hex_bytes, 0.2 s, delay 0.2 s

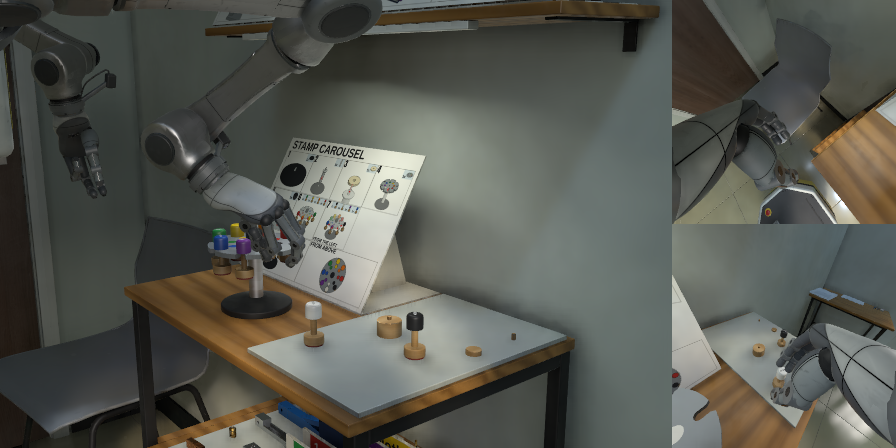R -91 294 1100, 25 93 29, 83 -5 -55, 33, tips 14 26 135, 26 75 136, 7 76 135, -11 44 71. L -468 238 1435, 37 86 -34, 37 -47 -80, 49, tips 13 -18 134, 26 -84 136, 7 -84 136, -11 -43 72. Base. Camera 1238, 0 22 98, 100 1 0

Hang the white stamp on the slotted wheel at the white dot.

79E8D58427F880D816AD9800800800800800800800800800800800800800800800800800800871800800800800800800800800800800800800800800800
